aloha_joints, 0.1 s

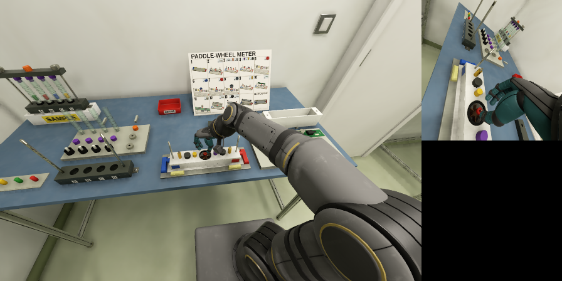R joints -30 -15 -19 123 25 44 -53, 392 129 85, 0 0 -100, 66 75 0, 22, tips 13 22 105, 20 57 106, 5 57 105. Torso joints 408. Base. Head -7 47. Camera 18 149 530, 68 -8 -73, -12 -99 0
[-0.524, -0.262, -0.331, 2.148, 0.442, 0.763, -0.918, 0.27, 0.013, 0.022, 0.105, 0.020, 0.057, 0.106, 0.005, 0.057, 0.105, 0.408, 0.000, 0.000, 0.000, -0.119, 0.822]

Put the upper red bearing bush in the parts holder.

[-0.527, -0.257, -0.332, 2.157, 0.449, 0.752, -0.926, 0.27, 0.013, 0.022, 0.105, 0.020, 0.057, 0.106, 0.005, 0.057, 0.106, 0.408, 0.000, 0.000, 0.000, -0.118, 0.822]
